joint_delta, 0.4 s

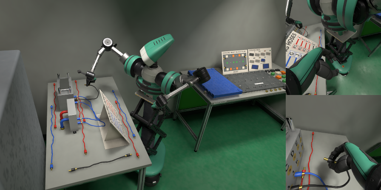R joints -12 121 -9 117 -92 95 2, 299 -523 1023, 12 -31 -94, -84 -53 7, 13, tips 15 31 124, 24 58 126, 7 60 125, -10 43 56, -22 42 51. L joints -2 132 0 117 -20 88 94, 254 291 1143, -35 20 -92, 32 94 9, 29, tips 15 -25 124, 24 -69 125, 7 -68 125, -10 -40 66, -21 -39 60. Torso joints 321. Base. Camera 1307 917 2093, -65 -51 -56, -65 76 8

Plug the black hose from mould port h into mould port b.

R444499548517393440408487t502515495i499492498m499494497r500500500l500500500 L500500500500500500500501t500500500i500500500m500499500r500500500l500499499 B500500500
